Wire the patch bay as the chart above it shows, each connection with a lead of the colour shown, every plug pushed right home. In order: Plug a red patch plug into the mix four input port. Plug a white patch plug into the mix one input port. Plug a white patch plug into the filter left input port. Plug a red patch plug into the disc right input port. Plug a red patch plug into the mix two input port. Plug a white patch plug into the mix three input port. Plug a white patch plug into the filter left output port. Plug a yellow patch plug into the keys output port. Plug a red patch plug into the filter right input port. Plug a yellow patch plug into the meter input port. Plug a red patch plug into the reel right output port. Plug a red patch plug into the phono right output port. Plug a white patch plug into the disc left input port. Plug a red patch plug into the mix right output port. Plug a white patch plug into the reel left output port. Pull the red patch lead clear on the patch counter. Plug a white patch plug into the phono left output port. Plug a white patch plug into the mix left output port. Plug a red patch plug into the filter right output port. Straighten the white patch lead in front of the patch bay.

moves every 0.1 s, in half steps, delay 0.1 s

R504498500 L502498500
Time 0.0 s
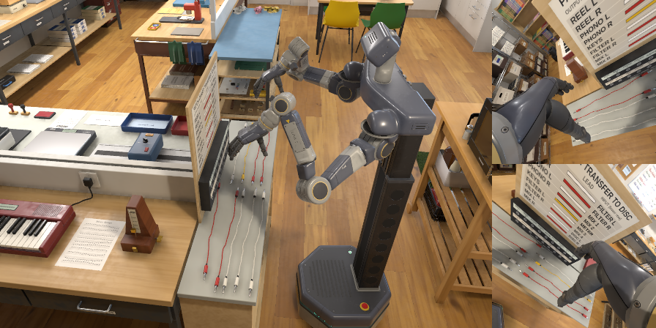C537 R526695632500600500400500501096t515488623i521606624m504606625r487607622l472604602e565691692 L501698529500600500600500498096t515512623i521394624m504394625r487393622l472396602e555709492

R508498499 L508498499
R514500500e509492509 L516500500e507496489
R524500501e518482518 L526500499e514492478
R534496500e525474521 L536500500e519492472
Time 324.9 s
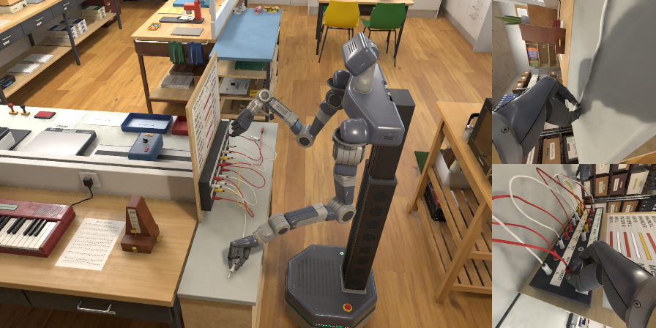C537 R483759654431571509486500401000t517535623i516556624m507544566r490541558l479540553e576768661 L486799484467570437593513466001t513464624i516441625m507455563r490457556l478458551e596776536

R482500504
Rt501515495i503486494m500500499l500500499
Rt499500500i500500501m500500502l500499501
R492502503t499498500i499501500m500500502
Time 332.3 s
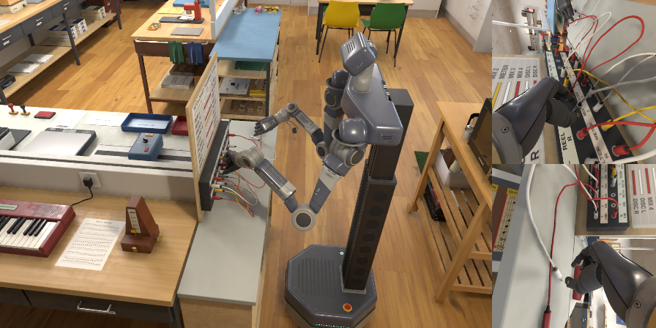C537 R516790703440570540436488424012t515528624i515566625m506543574r490540565l479539559e602776644 L476758580433574507490500401001t514464624i516442625m507455563r490457556l478458550e554760510

Lt501491497i501509497
Lt501493498i501507498
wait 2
R502510502t500502500i500499500 L502498498
R502522504498502500500t501508498i501494499m500500499r500500499l500500499 Lt501494499i501506498
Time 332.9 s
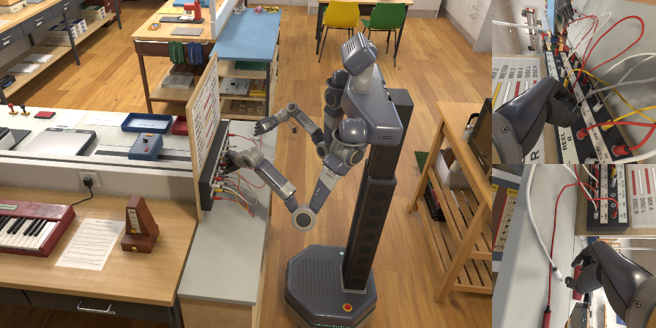C537 R516790703440570540436488424012t515528624i515566625m506543574r490540565l479539559e602776644 L476758580433574507490500401001t513464624i516441625m507455563r490457556l478458550e554760510

R502528504t500502500i500499500m499500500r500500501l501500500 L500498498t500498500i500502500
R502530502500502500500t500507499i501494499m500500498r500500499l500500499 Lt500501500i500499500
R502528500t500499500i500501500m500500501r500500501l500500501 Lt500502500i500498500
R500522500t499497501i499501501m500500501 L502500498500502502500t500504500i500497500
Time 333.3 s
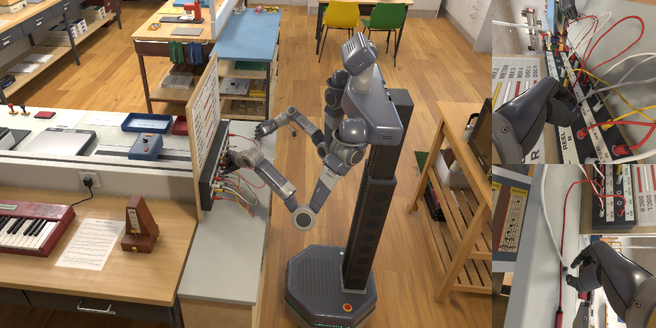C537 R516797703441570540435488425004t515534624i516562624m506543573r490540565l479539559e603776643 L476758580433574507490500401003t513466624i516440626m507455563r490457556l478458550e554760510

R500514500i499503501 L504502498500504504500
R502508500t500496501 L506502499503504506500
R502508502t502496501 L506502499503504506500m500500501
Rt504495501 L506502499500504504500t501501500i499499500m500500502r500500503l500501501
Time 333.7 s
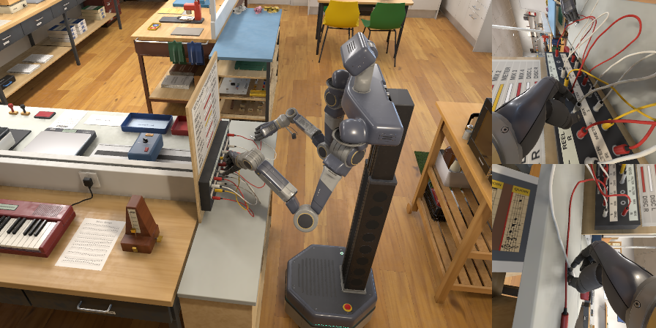C537 R516799703441570540435488425007t512532624i515565625m506543574r490540566l479539560e603776642 L477759580431572509487501401008t513469624i516437626m507455563r490457556l478458550e556761510

Lm500501507r500502506l501502505
Rt505494501
Rt504500501i500496500 Lm499500504r500500503l500501503
Rt503502501i500495500 L500498502m499499503r500500502l500500502
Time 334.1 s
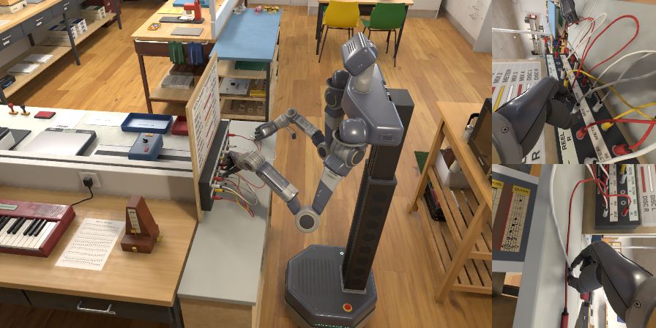C537 R516799703441570540435488425007t512532623i515565625m506543574r490540566l479539560e603776642 L477759580431571510486500401008t514470624i515436626m507456569r490458561l479460555e557762510

Ri501495500 Lt501501500m500500502r500500502
Rt503503501i501495500 Lm500500502r500500502l500500502
R500504500t504501500i501496499 Lm500500502r500500502
Rt504508498i501490497m500500498r500500498l500501498 Lm500500502l500500502
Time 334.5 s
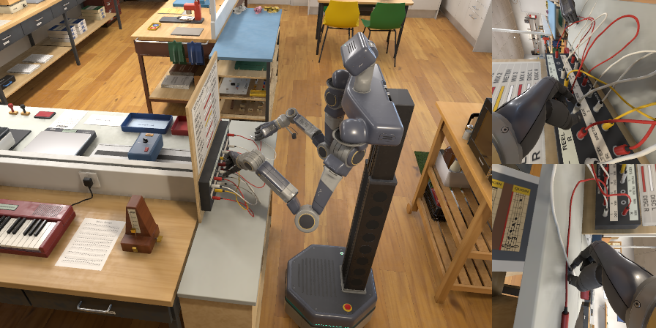C537 R516799704441570541435488425002t512535624i516560626m506543574r490540566l479539560e603776642 L477759580431571510486500401009t515470624i515436626m506456571r490458564l478460557e557762510

Rt505515495i502484494m500500497r500500497l501500497 Lm500500502r500501501
Rt506518494i503483493m500500497l501500497 Lr500501501
Rt505519493i503482493m500500497r500500497l501501497 Lm500501501l501500501
Rm500500497r500500497l501500497 Lr500501501
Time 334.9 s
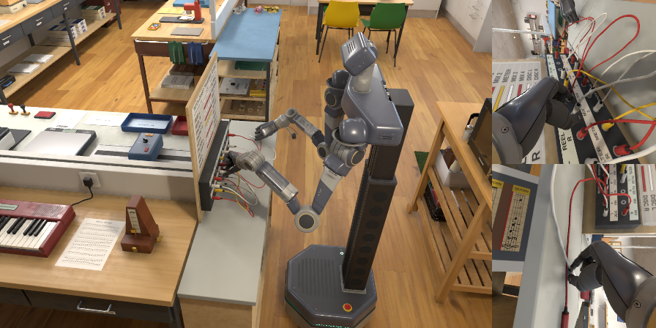C537 R516799704441570540435488425001t512535624i516558625m506544571r491540563l479539557e603776643 L477759580431571510486500401009t515471624i515436626m506456573r490459565l478460559e557762510

Rm500500497l500500498
Rt506518494m500500497r500500497l500500498 Lt500496500i501506499l500501501
Li501507499
Rm500500497r499501497l500501498 L500500500t500496500i501506500
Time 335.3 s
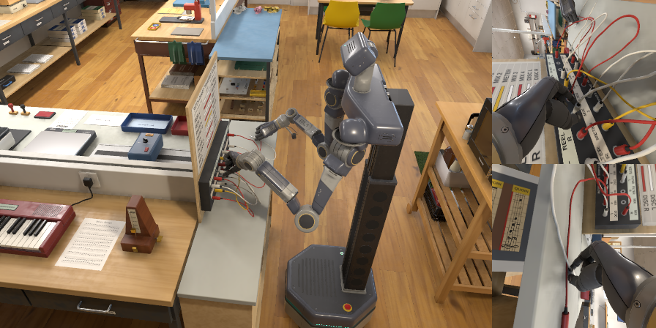C537 R516799704441570540435488425000t511535624i516558625m506544568r491540560l479540554e603776643 L477759580431571510486500401006t515469624i516439626m506457574r490460566l479461560e557762510

Lt500496500i500499500
Rm500500497l500501498 Lt500500499i500502500
Lt501489496i502513495m500500499r500500499l500499498
Rm500501498r500501499l500501499 Lt502478491i504525489m500500497r500500497l501500497
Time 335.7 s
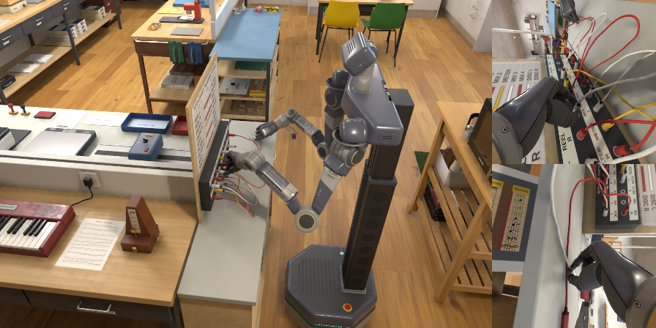C537 R516799704441570540435488425001t511535624i516558625m506544565r490541557l478541552e603776643 L477759580431571510486500401003t515466624i516440626m506457574r490460566l479461560e557762510

L498498500t503470487i506531484l501500497
R502504498 L496498500m500500497r500500497l501499497
Rm500500499r500502499 L496500500i504530484m500500497r500500497l501499497
L492500499m500500497r500500497
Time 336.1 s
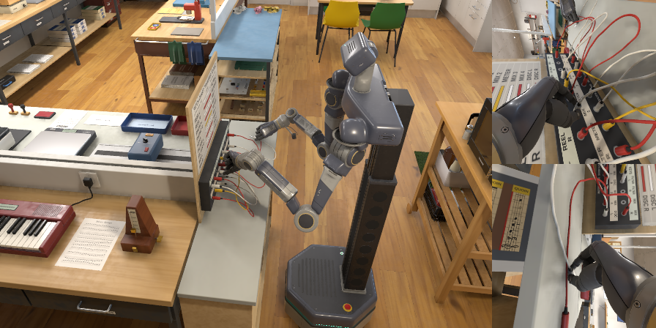C537 R516799704441570540435488425001t511535624i516558625m506545563r490542556l478542551e603776643 L476759580431571510486500401000t515464623i516442625m506457570r490460562l479460556e556762510

L486498500m500500497r500500497l500500498
L482498498
L482500498m500500497r500499497l500500498
L480500499
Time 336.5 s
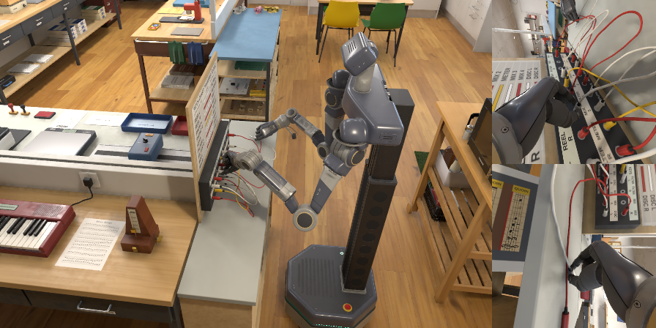C537 R516799704441570540435488425001t511536624i516558625m506545563r490543556l478542551e603776643 L475759581431572510486500401000t516464623i516442625m507456567r490460559l479460554e555761510

L476500499t503472487m500500497l500499498
L476500499m500499498r499499499
L478500499
Lt502478491i504523489r500499499
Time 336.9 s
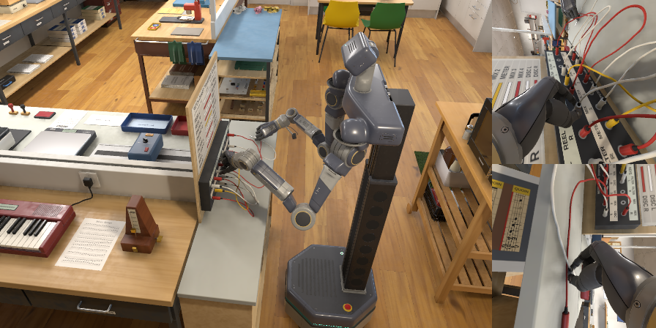C537 R516799704441570540435488425001t511536624i516558625m506545563r490543556l478542551e603776643 L472759581431572510486500401000t516464623i516442625m507456564r490459557l478459551e553759511

Lt500492498i501508498r501500500
Lt500501500i500499500m500501501
L492500497t499502500i499498500
L498502496t499503500i499498500
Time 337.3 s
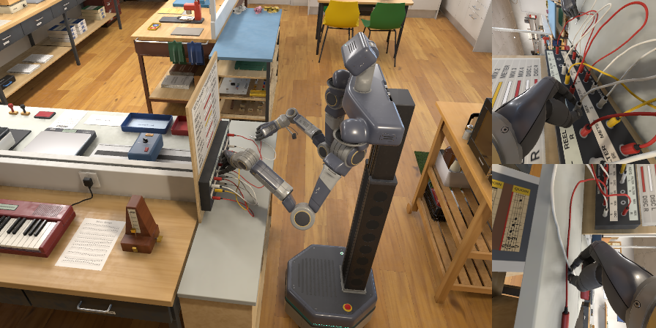C537 R516799704441570540435488425001t511536624i516558625m506545563r490543556l478542551e603776643 L471759581431571510486500401002t517465624i516440626m507456564r491459557l479459551e552759511

Lt499504500i499497500
Lt499506500i499495499m500499503r499501504l500501504
Li500495499m500500504l500501503
Lt500503501i500497500r499499505l500501506
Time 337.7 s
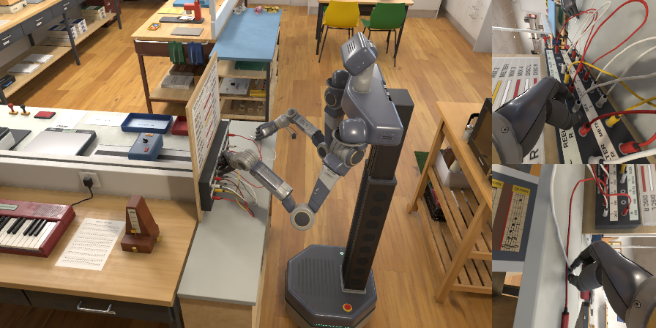C537 R516799704441570540435488425001t511536624i516558625m506545563r490543556l478542551e603776642 L471759581431571510486500401010t516470624i515435625m507456566r490460559l478460553e552759511

R502502498 L508498499t500501501m500502504r500500505
R503490496501500496500 L532498496i500501500m500502504l501501504
R507474491503498494500 L556498493r500501503l500500502
R512446480507494493500t505516495i502486495 L546498494m500500502l500500501
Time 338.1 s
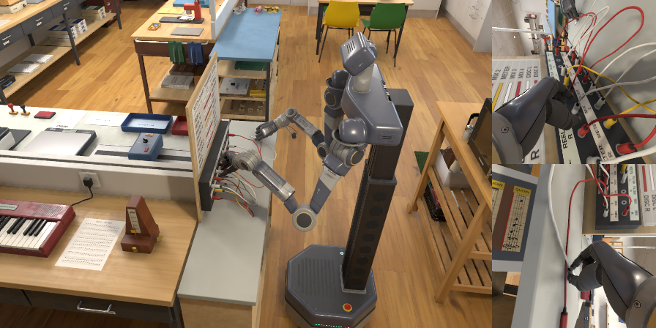C537 R516798703442571541435490425001t513535624i516558625m506545563r490543556l478542551e603776642 L475759580431571510486500401011t515472624i515433625m507458571r490460565l479461559e554761510

R514422468509492493500t503511497i501491497 L526496495
R515410458509490493500t503509498i501493498 L522488483500496500500t500501500m500499501
R516406450507488495500t502511497i501491497 L528478468500492500500
R517406445504486498500t502513495i502489496 L531476440500484500500m499499501
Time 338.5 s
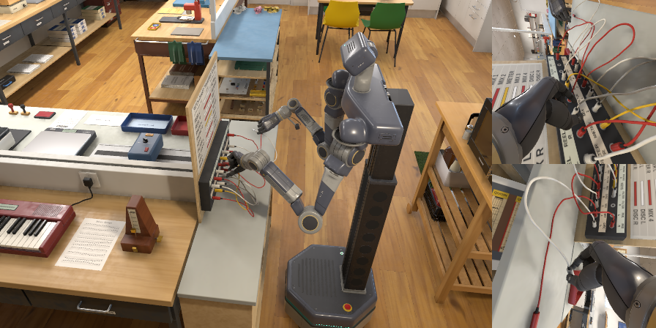C537 R519781696443571542439498420002t515535624i516559626m506545563r490543556l478542551e603776643 L482757577430571509488501401012t515473625i515433625m507458573r490460566l478461559e560764510

R517406443502484498500t501515495i502487496 L529480414500476500500
R512412438500482500500t501516494i503485494 L524486402500470500500m500499501
R504418433500482500500t501517494i503483494 L516490399500468500500m500499501
R491428427500482500500t502518493i503482493 L511494398500468498500
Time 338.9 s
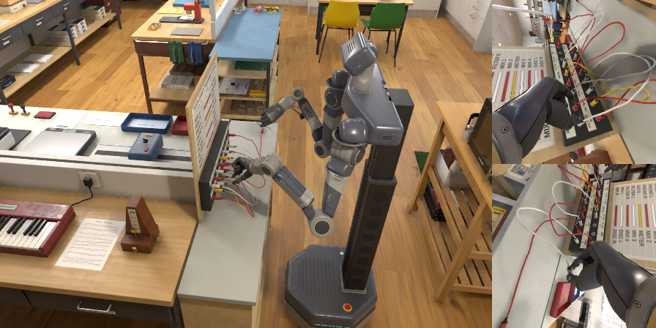C537 R522762682439571536449500414001t514535624i516558625m506545563r490543556l478542551e600776647 L487753558429571496507501400013t515473625i515433625m506457574r490460566l478461559e570768510

R478438422498480500500 L509496396498468498500
R464454420498478500500t501515494i502485494 L507498396498468500500e532506496
R451470417500478500500t501513495i502487495 L505498397500468500500
R441482417500480500500t501512496i502489496 L505500397500468500500
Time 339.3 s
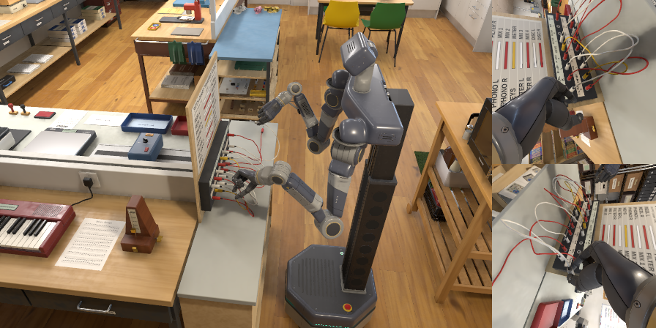C537 R515750665435571526463500407001t514535624i516558625m506545563r490543556l478542551e592774654 L489752535433571479531501405013t515473625i515433625m506457574r490460566l478461559e578770510

R435490417500480502500t501510497i501491497 L505500397498468500500
R431500420498480502500t502512496i502489496 L505498397498468500500
R434510426498480502500t501514496i502487496 L505498397500468500500
R449530444500482502500t502516495i503485495 L503500397500466500500
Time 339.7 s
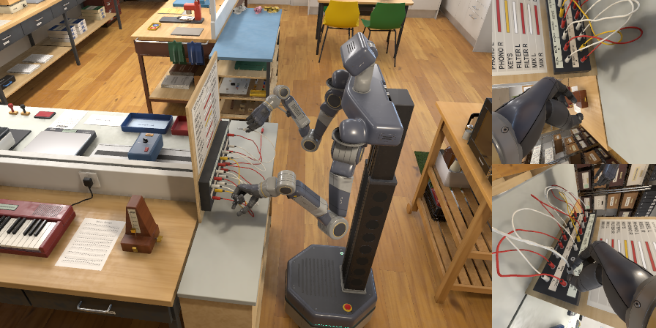C537 R500749646432571516477500403001t513535624i516558625m506545563r490543556l478542551e583771656 L490752511440571463553501415013t515473625i515433625m506457574r490460566l478461559e582771510

R464546468500486502500t502518494i503483494 L503500397498466500500
R478546489i503482493 L501502397498468500500
R488534501498496500500 L501504397500468500500e501490478
R493518505t503515495i502485494 L499504399500468500500
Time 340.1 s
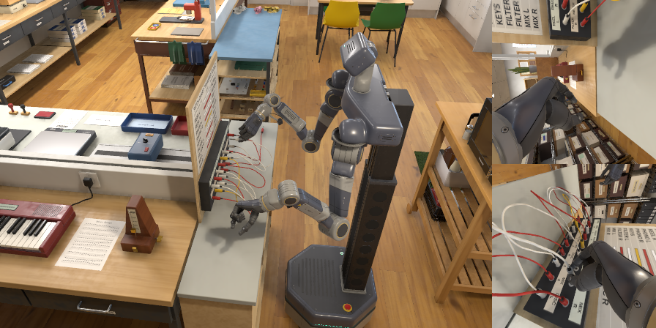C537 R493758640430571510486500401001t513536624i517558626m506545563r490543556l478542551e583771654 L490753488451571450572500430013t515473625i515433625m506457574r490460566l478461559e583770508

R495506505t502510497i501491497 L500506403498470500500
Rt502508498i501493498 L499504415498474500500
R498500502 L501500429500478500500
Ri501492497 L502498449500484500500
